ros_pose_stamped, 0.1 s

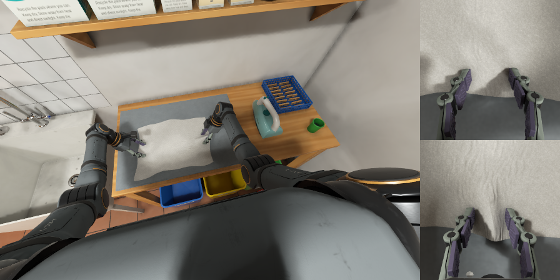R 530 -78 22, 0 42 -91, 100 -2 -1, 48. L 533 262 19, 0 -43 -90, -100 2 -1, 59. Camera 115 -14 760, 46 -11 -88, -22 -97 0
right_pose: {position: {x: 0.5299, y: -0.0777, z: 0.0217}, orientation: {x: -0.698, y: -0.683, z: -0.150, w: 0.156}}
right_gripper: {position: 0.0481}
left_pose: {position: {x: 0.5325, y: 0.2616, z: 0.0195}, orientation: {x: 0.684, y: -0.696, z: 0.156, w: 0.155}}
left_gripper: {position: 0.0594}

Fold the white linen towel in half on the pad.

right_pose: {position: {x: 0.5315, y: -0.0777, z: 0.0188}, orientation: {x: -0.698, y: -0.683, z: -0.153, w: 0.152}}
right_gripper: {position: 0.0447}
left_pose: {position: {x: 0.5326, y: 0.2615, z: 0.0190}, orientation: {x: 0.685, y: -0.695, z: 0.152, w: 0.158}}
left_gripper: {position: 0.0514}
